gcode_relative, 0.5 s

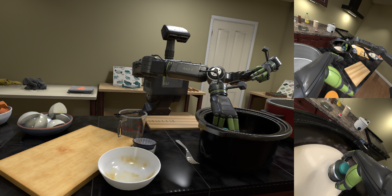R 699 -153 82, 0 0 -100, 93 -37 0, 77, tips 10 1 124, 25 93 125, 6 93 125, -10 43 56, -22 41 51. L 440 271 269, -43 -75 -50, -87 49 0, 96, tips 15 12 123, 23 -101 126, 6 -106 125, -9 -40 66, -21 -39 60. Base. Camera 1109 -658 325, -88 42 -22, 41 91 8

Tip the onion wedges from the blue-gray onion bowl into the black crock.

T1 G91 G1 X-0.2 Y0.2 Z13.0 A0.0 B0.0 C0.0 S88.2
T1 M100 (thumb) 2.4 1.2 0.2
T1 M100 (index) -1.0 0.3 0.0
T1 M100 (middle) 0.1 -1.9 0.1
T1 M100 (ring) 0.1 -0.5 5.4
T1 M100 (little) 0.8 -0.9 5.2
T2 G91 G1 X6.6 Y-14.1 Z1.7 A-1.0 B0.2 C3.5 S96.0
